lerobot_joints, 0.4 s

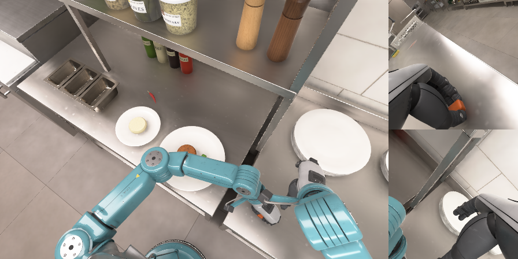R joints 123 30 -55 96 73 -115 56, 544 -159 258, 0 0 -100, 100 0 0, 96, tips 15 -12 123, 21 106 124, 4 106 125. L joints 102 -2 -77 77 94 -66 -17, 485 -160 17, 0 0 -100, 6 100 0, 16, tips 15 -31 124, 21 -62 126, 4 -63 125. Torso joints 155. Camera 325 -33 805, 36 28 -89, 54 -84 -5
{"right_j1.pos": 122.9, "right_j2.pos": 30.2, "right_j3.pos": -54.9, "right_j4.pos": 95.7, "right_j5.pos": 73.4, "right_j6.pos": -115.2, "right_j7.pos": 56.4, "right_grip.pos": 100, "right_thumb_x.pos": 15.0, "right_thumb_y.pos": -11.9, "right_thumb_z.pos": 123.1, "right_index_x.pos": 21.2, "right_index_y.pos": 105.6, "right_index_z.pos": 124.3, "right_middle_x.pos": 4.0, "right_middle_y.pos": 106.2, "right_middle_z.pos": 125.3, "left_j1.pos": 102.4, "left_j2.pos": -1.5, "left_j3.pos": -77.0, "left_j4.pos": 77.2, "left_j5.pos": 93.8, "left_j6.pos": -66.2, "left_j7.pos": -16.9, "left_grip.pos": 17, "left_thumb_x.pos": 15.1, "left_thumb_y.pos": -31.3, "left_thumb_z.pos": 124.0, "left_index_x.pos": 21.1, "left_index_y.pos": -61.5, "left_index_z.pos": 125.6, "left_middle_x.pos": 4.1, "left_middle_y.pos": -63.1, "left_middle_z.pos": 124.8, "t1.pos": 155.2}

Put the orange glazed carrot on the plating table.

{"right_j1.pos": 123.0, "right_j2.pos": 30.1, "right_j3.pos": -54.9, "right_j4.pos": 95.6, "right_j5.pos": 73.5, "right_j6.pos": -115.2, "right_j7.pos": 56.3, "right_grip.pos": 100, "right_thumb_x.pos": 15.0, "right_thumb_y.pos": -11.9, "right_thumb_z.pos": 123.1, "right_index_x.pos": 21.2, "right_index_y.pos": 105.6, "right_index_z.pos": 124.3, "right_middle_x.pos": 4.0, "right_middle_y.pos": 106.1, "right_middle_z.pos": 125.3, "left_j1.pos": 102.9, "left_j2.pos": -1.3, "left_j3.pos": -77.9, "left_j4.pos": 77.2, "left_j5.pos": 94.5, "left_j6.pos": -65.4, "left_j7.pos": -17.0, "left_grip.pos": 21, "left_thumb_x.pos": 14.9, "left_thumb_y.pos": -29.1, "left_thumb_z.pos": 124.4, "left_index_x.pos": 21.3, "left_index_y.pos": -63.5, "left_index_z.pos": 125.6, "left_middle_x.pos": 4.1, "left_middle_y.pos": -66.4, "left_middle_z.pos": 125.0, "t1.pos": 154.7}
